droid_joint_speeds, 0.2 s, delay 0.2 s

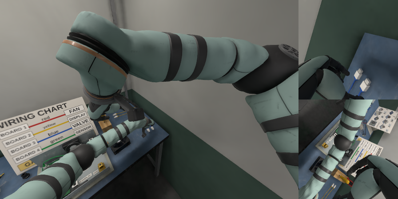R joints 119 27 -63 105 -121 97 139, 346 114 438, 65 -21 -73, -19 89 -42, 33, tips 13 8 104, 13 71 105, 6 36 63. L joints 56 18 -49 65 52 -60 6, 610 26 60, 27 20 -94, -59 81 1, 34, tips 13 -8 104, 12 -72 105, 5 -36 62. Torso joints 296. Base. Camera 124 3 643, 82 3 -57, 3 -100 0

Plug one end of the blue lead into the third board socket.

[-0.01, 0.00, 0.00, 0.00, 0.00, 0.00, -0.01, 0.59, 0.000, 0.000, 0.000, 0.000, 0.000, 0.000, 0.000, 0.000, 0.000, 0.01, -0.01, 0.00, -0.02, 0.00, 0.01, -0.01, 0.58, 0.000, 0.000, 0.000, 0.000, 0.000, 0.000, 0.000, 0.000, 0.000, 0.000, 0.000, 0.000, 0.00]
